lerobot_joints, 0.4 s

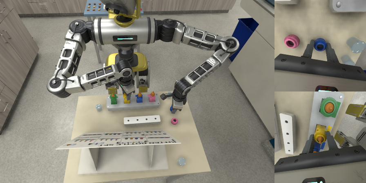R joints 72 17 -85 124 -105 99 167, 272 -7 933, 0 1 -100, -88 -48 -1, 35. L joints 86 67 -113 125 -107 69 -42, 327 267 855, 0 0 -100, -98 21 0, 35. Torso joints 433. Base. Camera 747 8 1614, -59 6 -81, 7 100 2
{"right_j1.pos": 72.4, "right_j2.pos": 16.6, "right_j3.pos": -85.0, "right_j4.pos": 123.8, "right_j5.pos": -104.5, "right_j6.pos": 98.9, "right_j7.pos": 166.9, "right_grip.pos": 32, "left_j1.pos": 86.4, "left_j2.pos": 67.5, "left_j3.pos": -113.3, "left_j4.pos": 124.8, "left_j5.pos": -107.1, "left_j6.pos": 69.5, "left_j7.pos": -41.6, "left_grip.pos": 32, "t1.pos": 433.2, "forward.pos": 0.0, "left.pos": 0.0, "turn_left.pos": 0.0}

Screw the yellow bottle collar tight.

{"right_j1.pos": 73.2, "right_j2.pos": 16.7, "right_j3.pos": -85.6, "right_j4.pos": 123.6, "right_j5.pos": -103.8, "right_j6.pos": 98.2, "right_j7.pos": 157.9, "right_grip.pos": 42, "left_j1.pos": 86.5, "left_j2.pos": 67.5, "left_j3.pos": -113.2, "left_j4.pos": 124.8, "left_j5.pos": -107.1, "left_j6.pos": 69.5, "left_j7.pos": -41.6, "left_grip.pos": 24, "t1.pos": 433.2, "forward.pos": 0.0, "left.pos": 0.0, "turn_left.pos": 0.0}
